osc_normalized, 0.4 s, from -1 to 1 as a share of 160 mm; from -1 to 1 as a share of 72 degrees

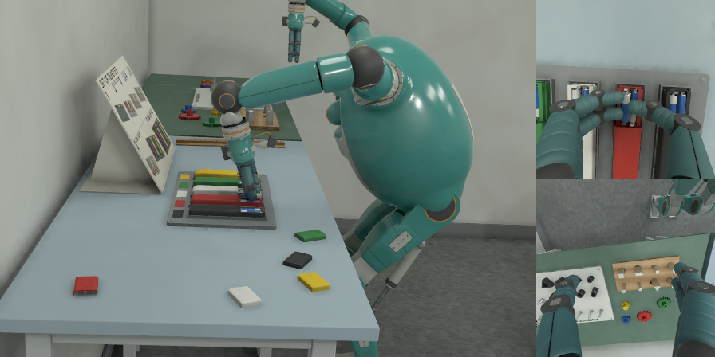R 283 -421 230, 0 0 -100, 0 100 0, 126, tips 0 -75 146, 12 74 147, -12 74 147. L 376 568 27, -29 -2 -96, -8 100 0, 4, tips 0 11 130, 12 -10 130, -12 -10 131. Base. Camera 347 2093 537, 0 -96 -29, -100 -2 6

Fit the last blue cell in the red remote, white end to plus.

[0.000, 0.000, 0.000, 0.000, 0.000, 0.000, -1.00, 0.000, 0.000, 0.000, 0.000, 0.000, 0.000, 0.000, 0.000, 0.000, 0.000, 0.000, 0.000, 0.000, 0.000, 0.000, 0.90, 0.000, 0.045, 0.021, 0.000, -0.033, 0.010, 0.000, -0.044, 0.019, 0.000, 0.000, 0.000]
